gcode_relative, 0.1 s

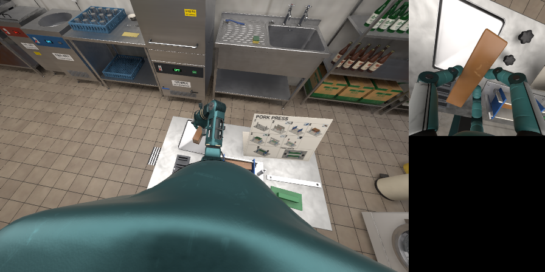R 523 95 155, 1 1 -100, -21 -98 -1, 41, tips 0 -38 153, 21 12 149, -21 12 150. Base. Camera 95 11 866, 47 8 -88, 17 -99 0

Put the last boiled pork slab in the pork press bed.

G91 G1 X-5.1 Y-8.3 Z0.4 A0.0 B0.2 C-2.6 S26.4
